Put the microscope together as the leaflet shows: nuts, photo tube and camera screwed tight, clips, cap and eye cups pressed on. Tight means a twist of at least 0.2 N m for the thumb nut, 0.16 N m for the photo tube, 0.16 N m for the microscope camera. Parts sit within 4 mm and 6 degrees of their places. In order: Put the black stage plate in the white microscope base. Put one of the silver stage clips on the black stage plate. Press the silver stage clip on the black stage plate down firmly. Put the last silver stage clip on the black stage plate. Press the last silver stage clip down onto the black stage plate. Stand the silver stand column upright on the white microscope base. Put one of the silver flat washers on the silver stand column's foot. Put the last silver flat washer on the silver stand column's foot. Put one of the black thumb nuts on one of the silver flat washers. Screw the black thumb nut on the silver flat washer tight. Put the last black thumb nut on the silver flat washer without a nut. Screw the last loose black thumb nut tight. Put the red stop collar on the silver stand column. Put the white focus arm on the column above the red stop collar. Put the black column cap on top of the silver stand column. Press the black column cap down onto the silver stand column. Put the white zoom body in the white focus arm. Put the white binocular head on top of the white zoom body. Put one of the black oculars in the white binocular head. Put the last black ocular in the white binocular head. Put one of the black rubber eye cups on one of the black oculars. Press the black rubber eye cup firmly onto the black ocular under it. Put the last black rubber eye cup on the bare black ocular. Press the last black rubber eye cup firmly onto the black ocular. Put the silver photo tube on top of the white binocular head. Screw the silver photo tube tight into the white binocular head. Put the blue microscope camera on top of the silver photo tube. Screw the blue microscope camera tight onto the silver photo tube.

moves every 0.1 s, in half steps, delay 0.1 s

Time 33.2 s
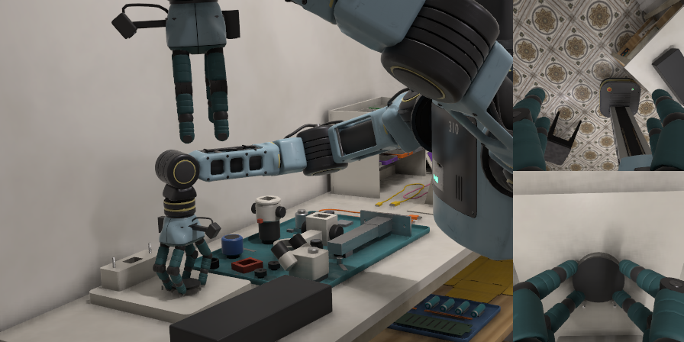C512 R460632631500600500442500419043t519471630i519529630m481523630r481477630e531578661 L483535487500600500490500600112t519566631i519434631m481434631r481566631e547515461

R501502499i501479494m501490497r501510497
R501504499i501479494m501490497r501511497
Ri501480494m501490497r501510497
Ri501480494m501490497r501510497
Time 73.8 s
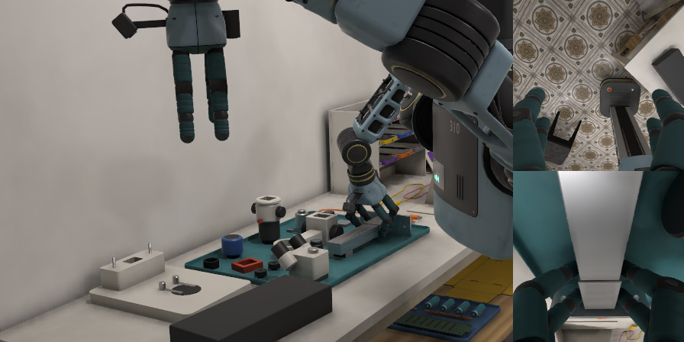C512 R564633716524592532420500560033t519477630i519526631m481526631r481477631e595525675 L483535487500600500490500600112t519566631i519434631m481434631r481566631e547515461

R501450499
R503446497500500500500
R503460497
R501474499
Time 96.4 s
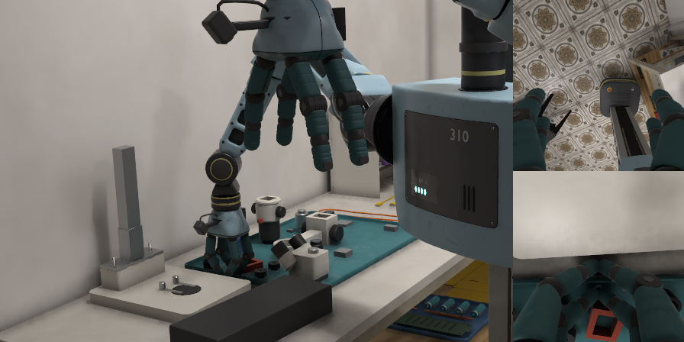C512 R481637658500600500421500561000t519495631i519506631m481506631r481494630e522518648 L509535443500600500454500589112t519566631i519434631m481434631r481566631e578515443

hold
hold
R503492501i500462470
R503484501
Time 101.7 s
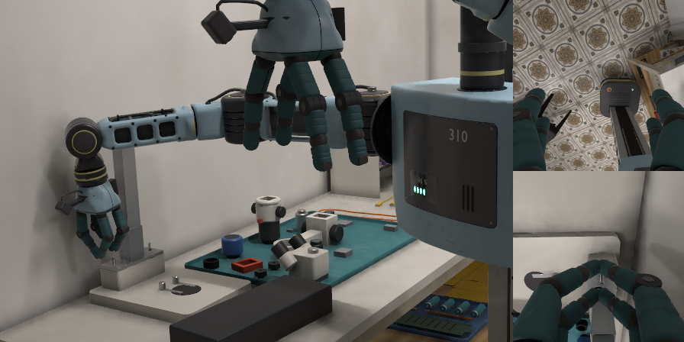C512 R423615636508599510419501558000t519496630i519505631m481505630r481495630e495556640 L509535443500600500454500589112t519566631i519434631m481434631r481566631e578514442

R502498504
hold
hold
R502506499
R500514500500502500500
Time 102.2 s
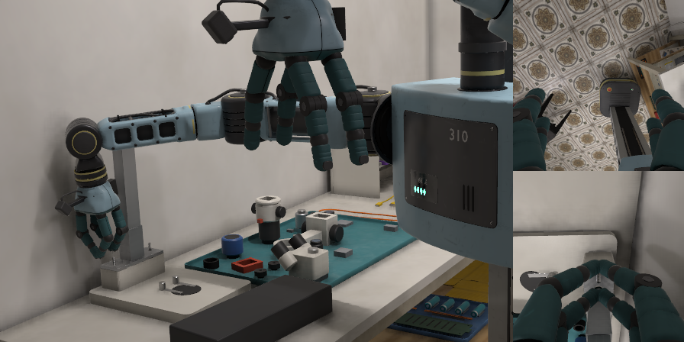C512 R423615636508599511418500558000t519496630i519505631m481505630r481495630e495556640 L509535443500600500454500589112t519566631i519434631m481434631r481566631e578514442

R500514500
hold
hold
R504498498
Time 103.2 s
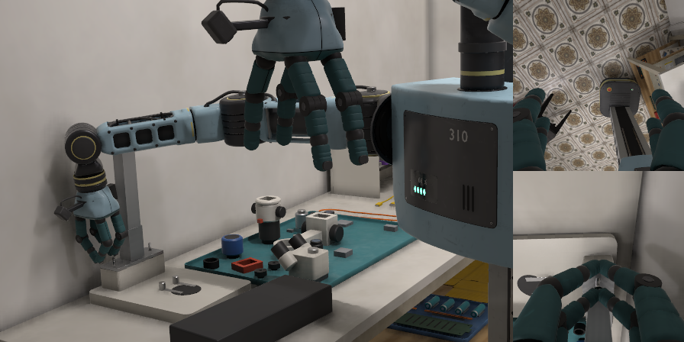C512 R423618636508599511419500559000t519496630i519505631m481505630r481495630e495556639 L509535443500600500454500589112t519566631i519434631m481434631r481566631e578514442

hold
R502504499
hold
hold
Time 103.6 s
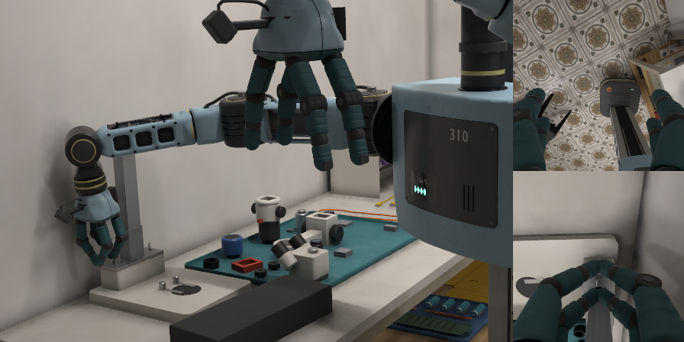C512 R423619636508599511419500559000t519496630i519505631m481505630r481495630e494557639 L510535443500600500454500589112t519566631i519434631m481434631r481566631e578514442

R502506499502498499500e496492496
R503512501e496496493
hold
R503510501
hold
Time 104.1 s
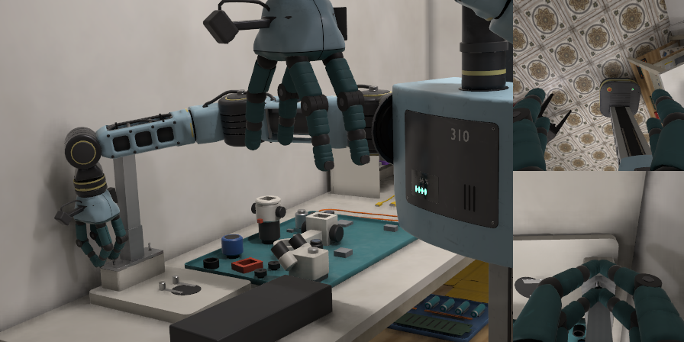C512 R423619636508599512418500558000t519496630i519505631m481505630r481495630e494556638 L510535442500600500454500589112t519566631i519434631m481434631r481566631e578514442

hold
Rt500524484i500463470r500535472
Rt500516490i500472480m500473481r500527482
Rt500501498i500492494m500493495r500507495
Rt500489501i500509500m500509500r500491500
Rt500489501i500511501m500511501r500488501
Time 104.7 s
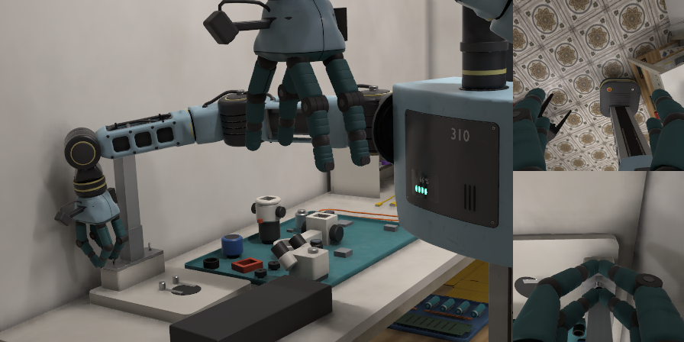C512 R423620636508599512418500558000t519494630i519506630m481506630r481495629e494556638 L510535442500600500454500589112t519566631i519434631m481434631r481566631e578514442

Rm500513502r500486502
Rr500490502
Rm500503500r500497501
Ri500501500m500499500r500501500
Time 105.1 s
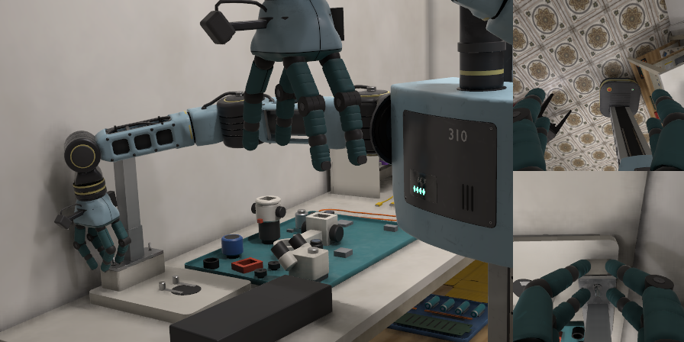C512 R423621636509599512418500558015t519484631i519515631m481518631r481482631e494556638 L509535443500600500454500589112t519566631i519434631m481434631r481566631e578514442

hold
Rr500502500
R502498499
R501492497
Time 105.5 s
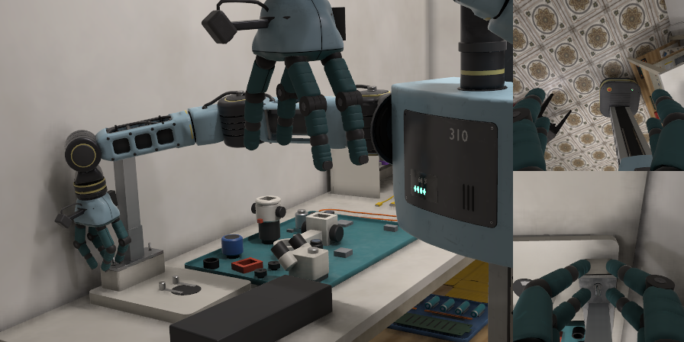C512 R423621636508599511418500558016t519484631i519516631m481516631r481483631e494556638 L509535443500600500454500589112t519566631i519434631m481434631r481566631e578514442

R497468490
R494448483
R496452484
R499470489
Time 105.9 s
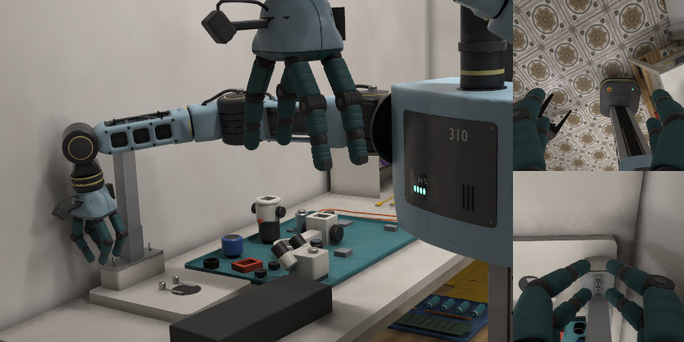C512 R422616635508599511419500558016t519484631i519516631m481516631r481484631e494555638 L509535443500600500454500589112t519566631i519434631m481434631r481566631e578514442

hold
hold
R502498499
hold
hold
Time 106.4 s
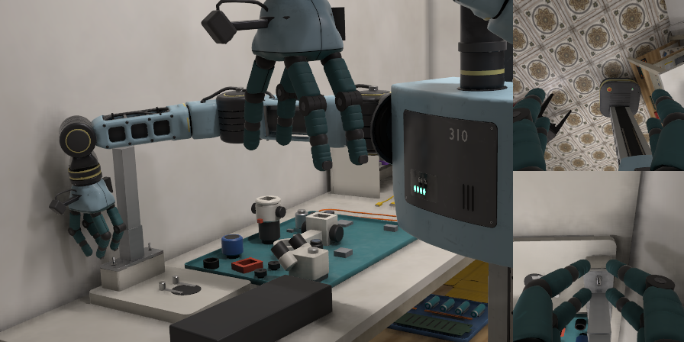C512 R421614634508599511419500558016t519484631i519516631m481516631r481484631e493555637 L509535443500600500454500589112t519566631i519434631m481434631r481566631e578514442

R521490487t500502500i500496499m500497499r500504499
R541484475499500503500t500511496i500483493m500484493r500517493
R562484467t500503499i500495498m500496498r500505498
R578490463496502502500t500511496i500483493m500484493r500516493
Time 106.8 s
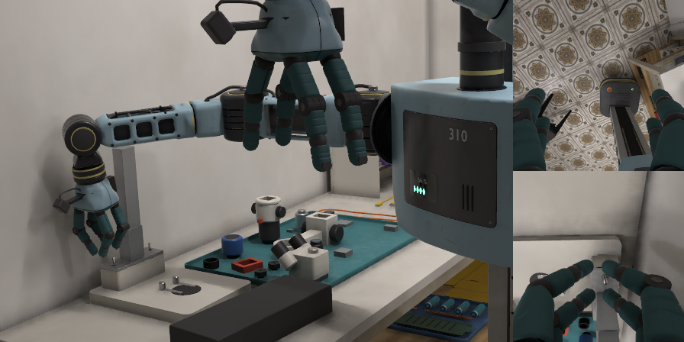C512 R425612632508599512418499558002t519490629i519508628m481509628r481492628e495554640 L509535443500600500454500589112t519566631i519434631m481434631r481566631e578514442

R589500464495502503500t500498502i500505503m500504503r500495503
R599510470494502501500t500503499i500495499m500495499r500506499
R609520494492502502500t500496502i500506503m500506503r500495503
R617528524490504503500t500498501i500505502m500504502
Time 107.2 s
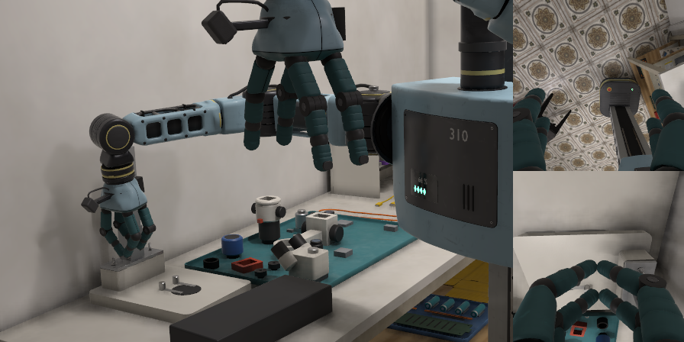C512 R439613626505599510419499558000t519491629i519505629m481507629r481494629e505555650 L509535443500600500454500589112t519566631i519434631m481434631r481566631e578514442

R618536562491504504500r500495502e623508566
R612540594489504505500e632510559 Le495506503
R600546615489504505500i500502501e634512544
R588552626490504503500
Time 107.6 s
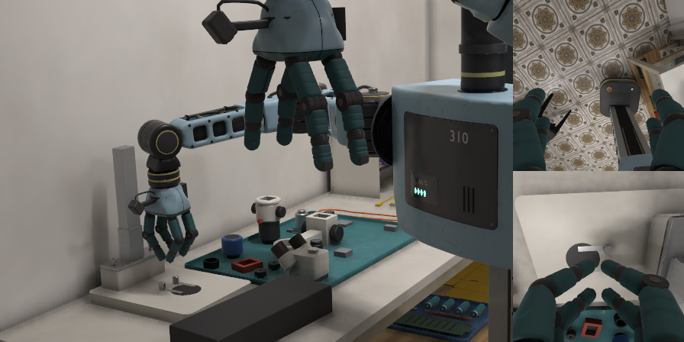C512 R457619637502600505420499560006t519489631i519511631m481511631r481489631e524556661 L510535443500600500454500589112t519566631i519434631m481434631r481566631e578515443

R580554623492502502500
R570550613495502503500
R556544588
R540538563
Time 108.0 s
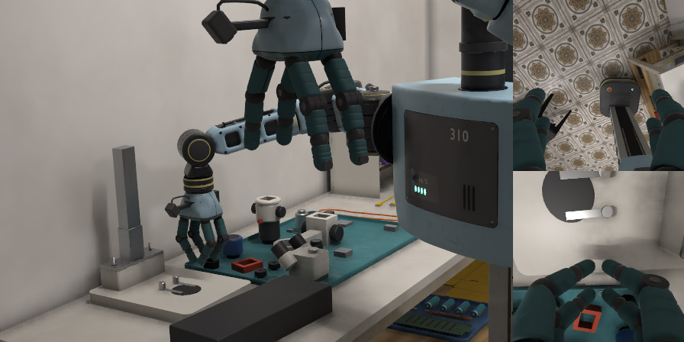C512 R470628656500600500421500561007t519489631i519512631m481511631r481489631e543556665 L509535443500600500454500589112t519566631i519434631m481434631r481566631e578515442

R524526535
R511512517
hold
hold
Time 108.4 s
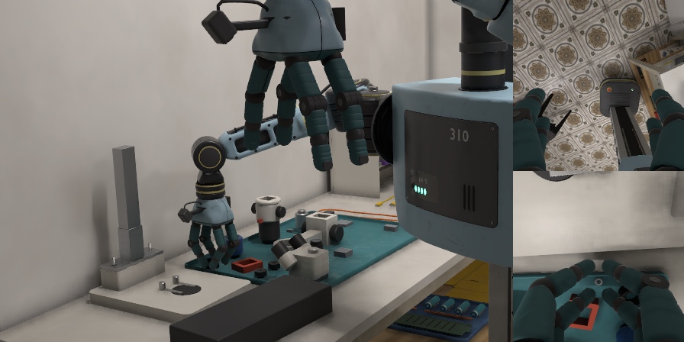C512 R473632663500600500421500561007t519489631i519512631m481511631r481489631e548556665 L509535443500600500454500589112t519566631i519434631m481434631r481566631e578515442

hold
R504514500
R505526502
R504532503500498500500
R503528501e493510499
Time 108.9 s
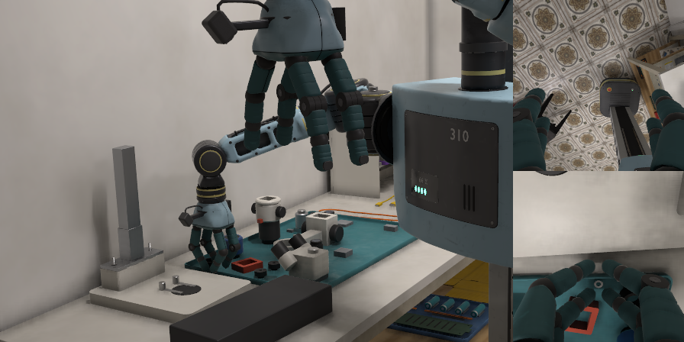C512 R474635663500600500421500561007t519489631i519512631m481511631r481489631e547556665 L509535443500600500454500589112t519566631i519434631m481434631r481566631e578515442

hold
R502508499
hold
hold
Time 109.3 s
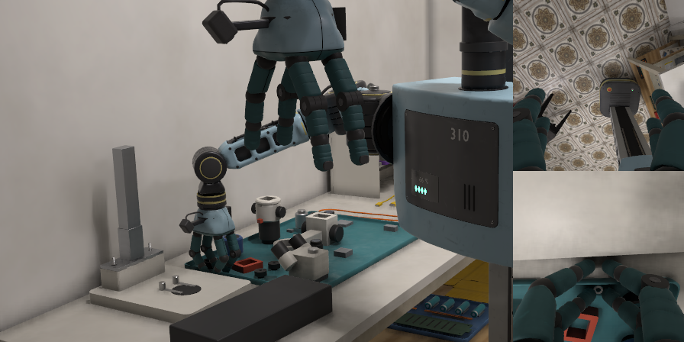C512 R474638663500600500420500561007t519489631i519512631m481512631r481489631e546557665 L510535443500600500454500589112t519566631i519434631m481434631r481566631e578515442

Rm500500501
Rr500499501
Rt500504501i500495500m500496501r500504501
hold
Rt500504500i500495500m500495500r500505500
Rt500501499i500498499m500498499r500502499
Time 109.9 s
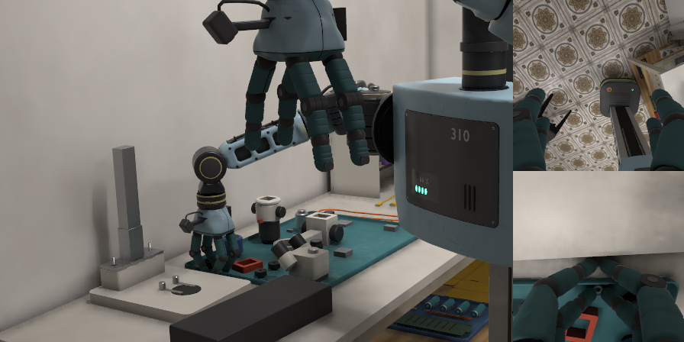C512 R474637663500600500420500561001t519492631i519509631m481509631r481491631e546557665 L510535442500600500454500589112t519566631i519434631m481434631r481566631e578515442

Rt499508497i500488495m500488495r500512495
Rt499517492i500476486m500476486r500524486
Rt500524485i500465474m500465475r500534475
Rt500525483i500464471m500464472r500536472
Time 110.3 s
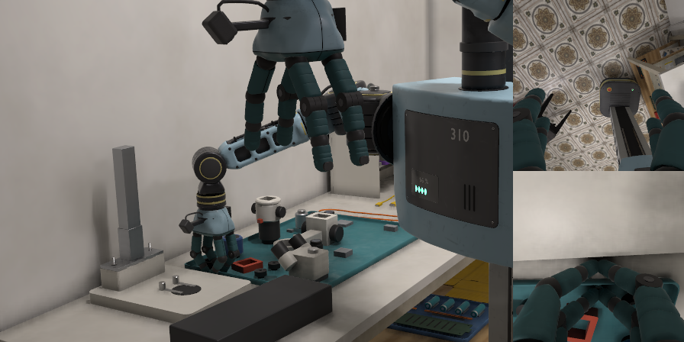C512 R474638663500600500420500561000t518495630i519505630m481506630r481494630e546557665 L510535443500600500454500589112t519566631i519434631m481434631r481566631e578515442

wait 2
R503494501
R502486499
R504478498
R504474498
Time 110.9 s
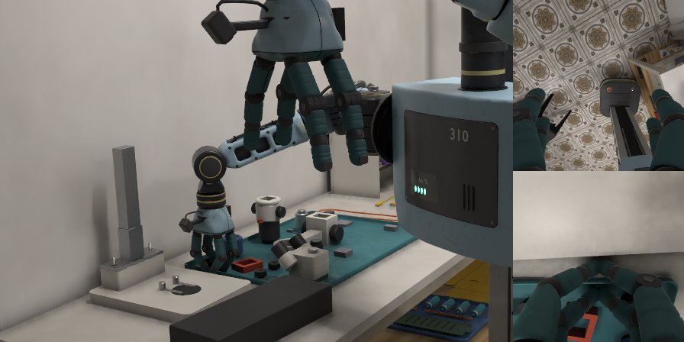C512 R473637663500600500420500561000t519496630i519505630m481506630r481494630e546557665 L509535443500600500454500589112t519566631i519434631m481434631r481566631e578515442

R504472498
R504474498
R502482499
hold
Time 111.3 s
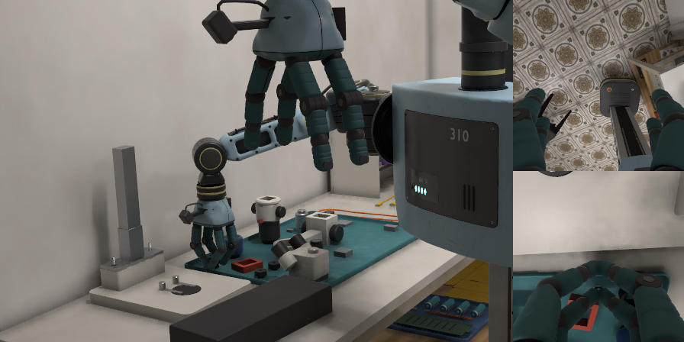C512 R474632663500600500420500561000t519496630i519505630m481506630r481494630e548557665 L510535443500600500454500589112t519566631i519434631m481434631r481566631e578515442

hold
hold
R495484498500482500500
R486472498502462499500
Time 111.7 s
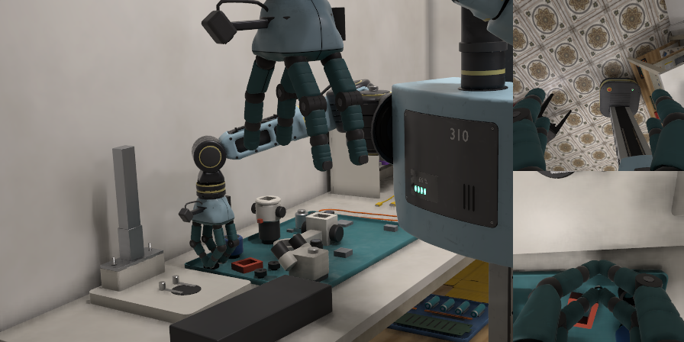C512 R474632663500600500420500560000t519496630i519505630m481505630r481494630e548556665 L509535443500600500454500589112t519566631i519434631m481434631r481566631e578515442

R472464498504434498500
R466464499504414500500e468500498
R462470501506398499500e465502497
R464474500506392499500e470502497
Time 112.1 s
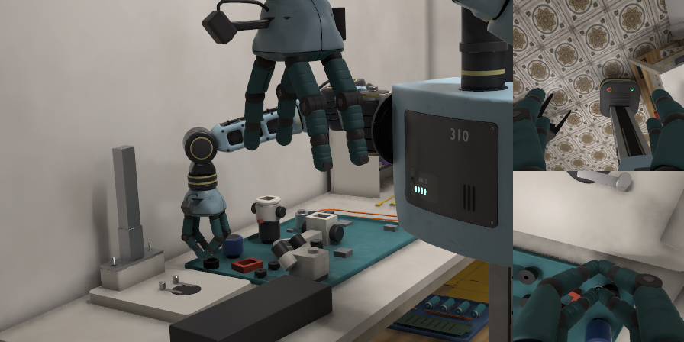C512 R469626663500600501404500526000t519496630i519505630m481505630r481494630e545556665 L509535443500600500454500589112t519566631i519434631m481434631r481566631e578515442

R467476501507390501500e474498497
R468476498505388502500e479498497
R469476500506388504500e481498498
R468478498506388504500e483500497
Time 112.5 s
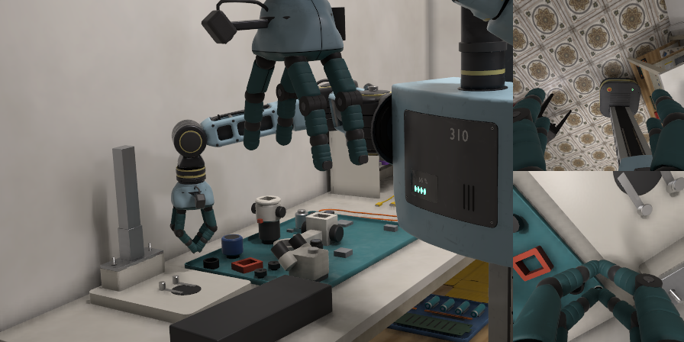C512 R463623663498600504407500464000t519496630i519505630m481505630r481494630e540556665 L509535443500600500454500589112t519566631i519434631m481434631r481566631e578515442

R468480498506388504500
R470480499504388504500
R469480500504388507500
R467478501504390507500
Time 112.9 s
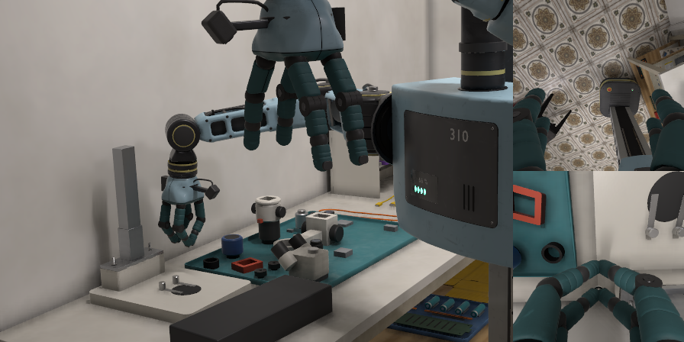C512 R457619663493600504448500415000t519496630i519505630m481505630r481494630e538555664 L509535443500600500454500589112t519566631i519434631m481434631r481566631e578515442

R462476501502392508500
R459478498501398506500e471506492
R455484496501420506500
R458492492502444504500
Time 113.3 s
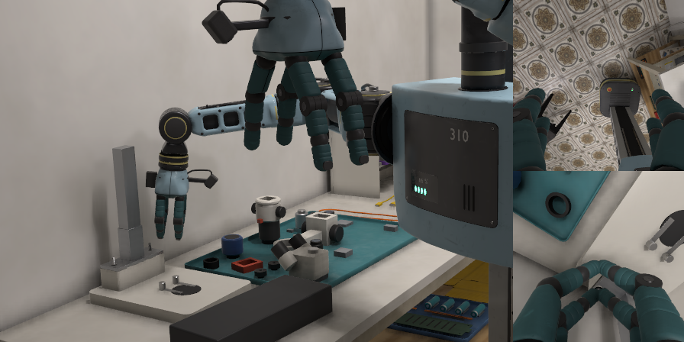C512 R450616662488599499506499400000t519496630i519505630m481505630r481494630e535555664 L509535443500600500454500589112t519566631i519434631m481434631r481566631e578515442

R470496493502470504500
R487498496501486502500
hold
hold
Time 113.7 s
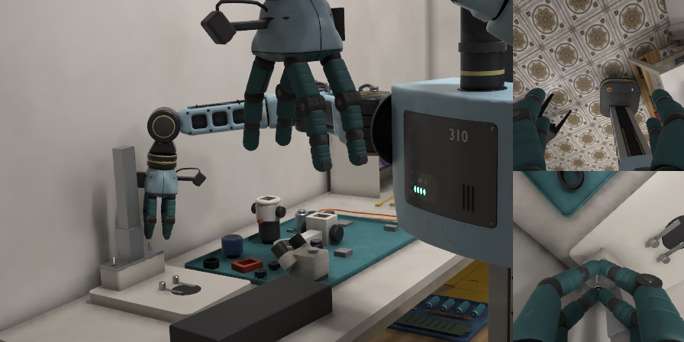C512 R445616661488599497525500403000t519496630i519505630m481505630r481494630e529556663 L509535443500600500454500589112t519566631i519434631m481434631r481566631e578515442

hold
R502498499
R502502499
R503508501
R505512502
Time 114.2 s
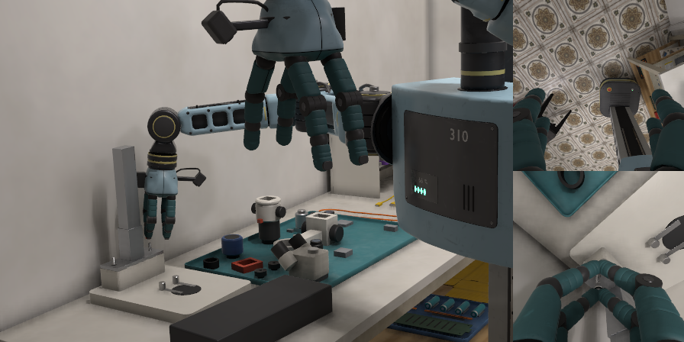C512 R445616662487599497525500403000t519496630i519505630m481505630r481494630e529556663 L509535443500600500454500589112t519566631i519434631m481434631r481566631e578515442

R504508500501500502500
hold
hold
hold
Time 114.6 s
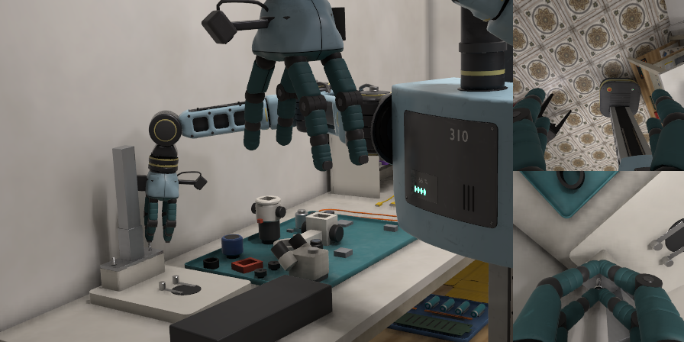C512 R446617662487599497525500403000t519496630i519505630m481505630r481494630e530556663 L509535443500600500454500589112t519566631i519434631m481434631r481566631e578515442

hold
R502500499500498500500
R502504499
R504508498
R504508500
hold
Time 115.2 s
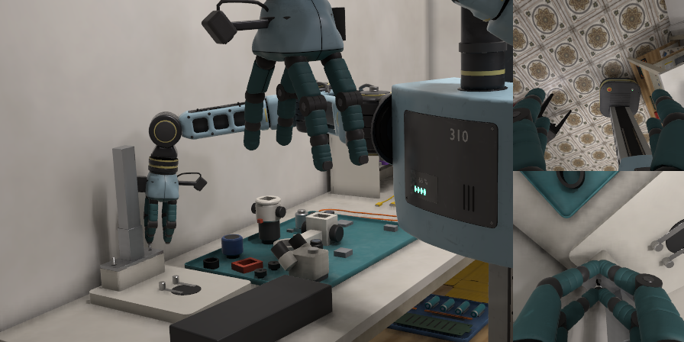C512 R446618662487599497526500403000t519496630i519505630m481505630r481494630e530556663 L509535443500600500454500589112t519566631i519434631m481434631r481566631e578515442

hold
hold
R502506499
R504512498
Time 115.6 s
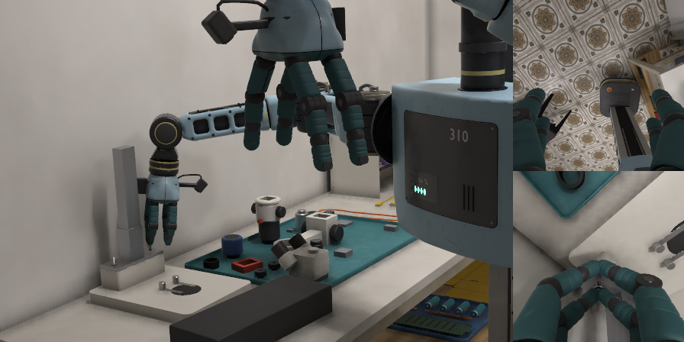C512 R446619662487599497526501403000t519496630i519505630m481505630r481494630e530556663 L509535443500600500454500589112t519566631i519434631m481434631r481566631e578515442

hold
R504510498499500498500
hold
hold
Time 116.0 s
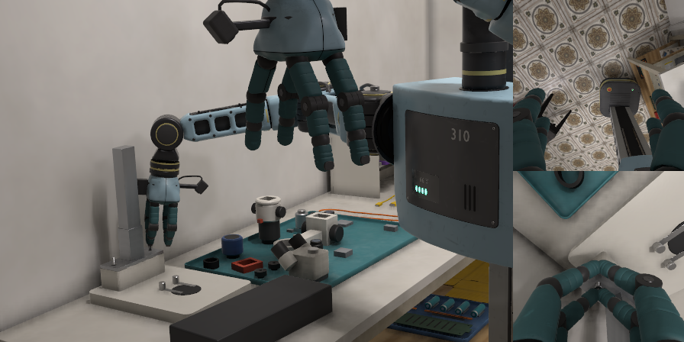C512 R446619662486599497525500403000t519496630i519505630m481505630r481494630e530556663 L510535443500600500454500589112t519566631i519434631m481434631r481566631e578515442

R502508499501500497500
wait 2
Rt500521486i500467475m500468475r500533475
Rt500508495i500482489m500483489r500518489
Rt500494500i500503499m500503499r500498499
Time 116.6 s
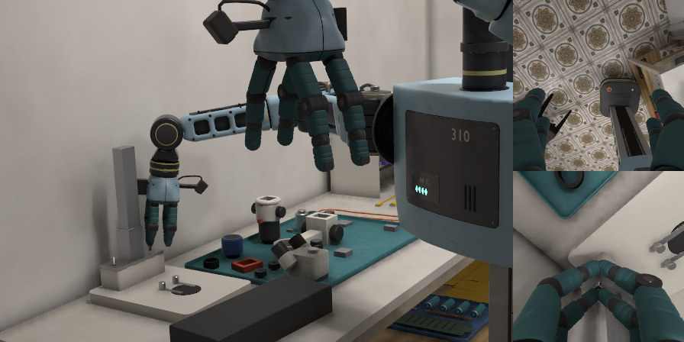C512 R446619662486599497525501403000t519496630i519505630m481505630r481494630e530556663 L510535443500600500454500589112t519566631i519434631m481434631r481566631e578515442

Rt500489501i500511501m500511501r500490501
Rm500513502r500488501
Rm500512502r500488502
Rm500505501r500495501
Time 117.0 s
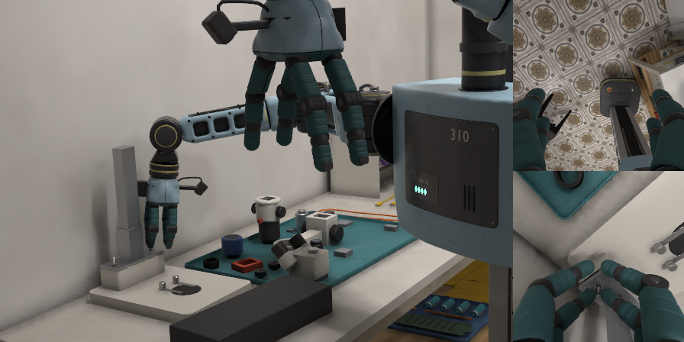C512 R446621662487599497525500403010t519486630i519512631m481513630r481487630e529556663 L509535443500600500454500589112t519566631i519434631m481434631r481566631e578515442

Rm500501500r500499500
Rm500498500r500502500
hold
hold
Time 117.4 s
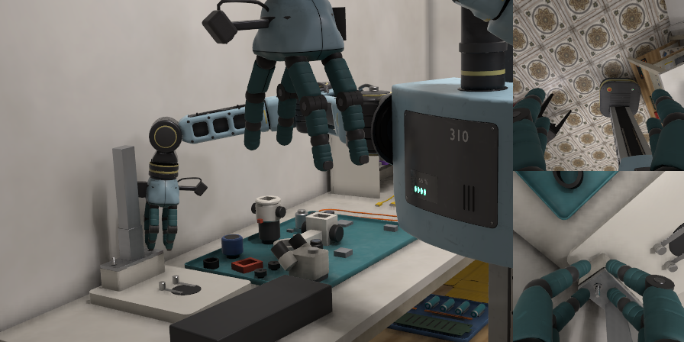C512 R446621662487599497525500403016t519484631i519516631m481517631r481483631e529556663 L510535443500600500454500589112t519566631i519434631m481434631r481566631e578515442

R503496501
R506480504
R512456510
R513448512
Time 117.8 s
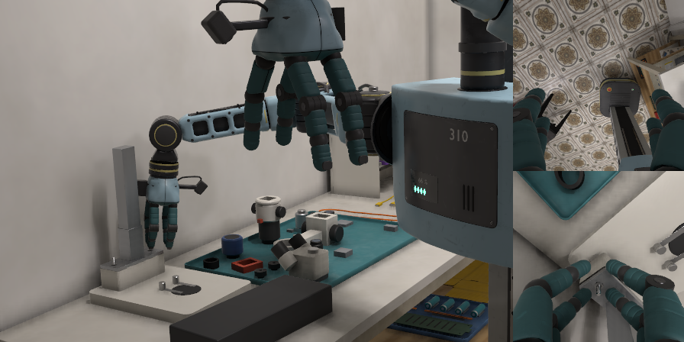C512 R446619662487599497525500403016t519484631i519516631m481516631r481484631e529556663 L509535443500600500454500589112t519566631i519434631m481434631r481566631e578515442

R509462509
hold
R503494501
hold
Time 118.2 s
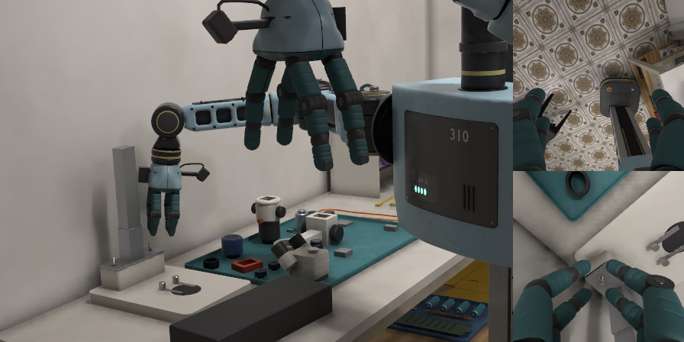C512 R447614664487599497525500403016t519484631i519516631m481516631r481484631e531555663 L510535443500600500454500589112t519566631i519434631m481434631r481566631e578515442

hold
R521496496500516500500t500494500i500506500m500506500r500494500
R540496495499536498500t500492500i500508500m500508500r500492500
R556500492501562497500e547504508
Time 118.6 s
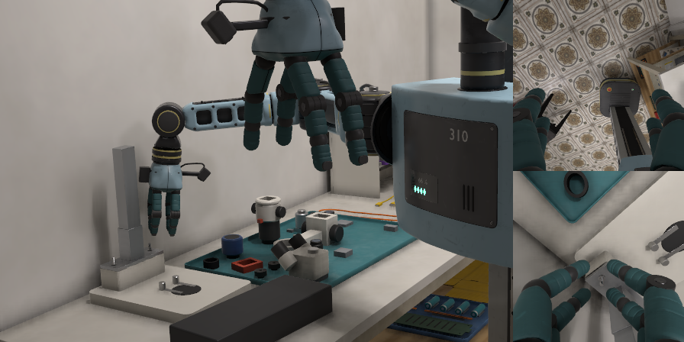C512 R449613663487599498521500402021t519481631i519518631m481518631r481481631e532555663 L509535443500600500454500589112t519566631i519434631m481434631r481566631e578515442

R560506490500584496500e547506508
R559512488498598496500
R555516488497606495500
R552516487497608495500
